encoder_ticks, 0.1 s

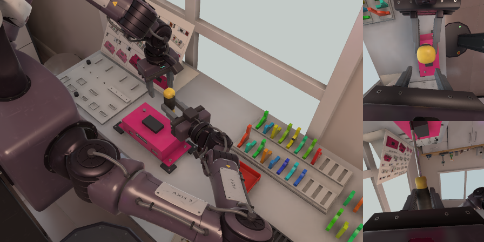R joints 87 76 -122 120 11 39 67, 417 -84 243, 14 99 -6, -99 14 4, 31. L joints 133 4 -117 101 -59 37 -96, 429 -34 270, 3 0 -100, -98 22 -3, 55. Torso joints 820. Base. Camera -76 -599 1038, 46 44 -77, 69 -73 0
3039,2912,664,3409,2177,2494,2812,31,3565,2097,722,3192,1372,2464,954,55,820,0,0,2048

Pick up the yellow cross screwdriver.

3039,2912,664,3409,2178,2494,2812,0,3561,2094,728,3189,1372,2460,967,55,820,0,0,2048
